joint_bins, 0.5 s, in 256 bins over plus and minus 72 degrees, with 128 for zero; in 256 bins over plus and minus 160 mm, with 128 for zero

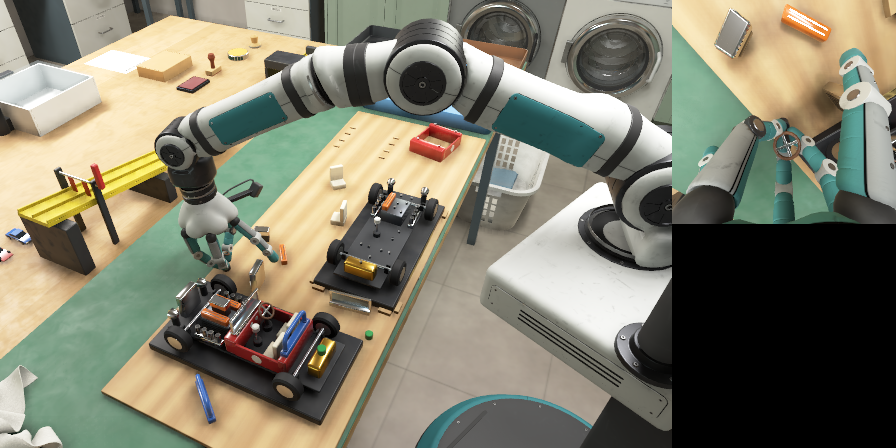R joints -37 62 57 2 69 -80, 590 413 37, -13 -6 -99, -44 90 0, 2, tips 0 -9 146, 94 -31 143, 6 8 146, -5 7 147, -95 -31 143. Torso joints 687. Base. Camera -86 715 730, 57 -50 -65, -66 -75 0

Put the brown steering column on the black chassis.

128 120 131 128 133 131 0 128 128 128 127 128 128 128 128 128 128 128 128 132 129 130 128 128 128 128
